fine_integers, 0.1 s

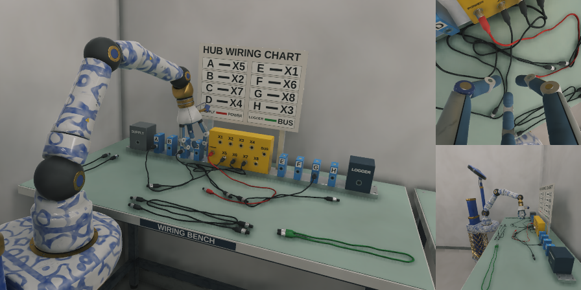R 598 -5 134, 13 -22 -97, -68 -73 7, 28, tips 0 -22 147, 19 11 147, -19 11 146. Base. Camera -415 -739 545, 80 51 -31, 55 -83 6
59759,-521,13408,27687,-10792,3026,2809,0,-2211,14663,1891,1128,14670,-1916,1085,14628,0,0,0

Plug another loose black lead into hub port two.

59556,-1572,13480,28879,-5851,2331,2837,0,-2201,14662,1815,1212,14688,-1906,1072,14620,-2,8,0
